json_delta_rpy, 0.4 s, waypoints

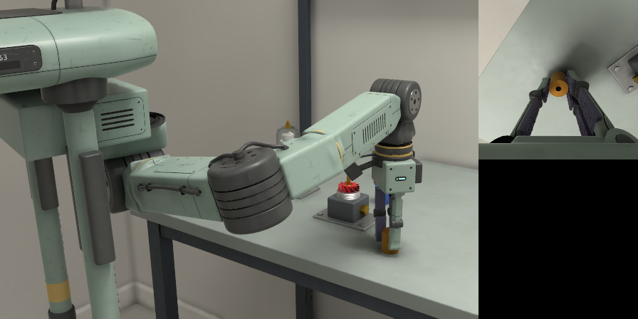R 594 -272 32, 0 -1 -100, 47 88 -1, 28. Base. Camera -176 -1008 511, 50 81 -30, 84 -54 -4

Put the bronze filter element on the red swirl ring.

{"arm": {"position": {"x": 23.6, "y": 89.0, "z": 121.1}, "rotation": {"roll": -0.1, "pitch": -0.1, "yaw": 0.0}, "grip": 0.20}, "base": {"forward": -0.2, "left": 0.0, "turn_left": 0.0}}
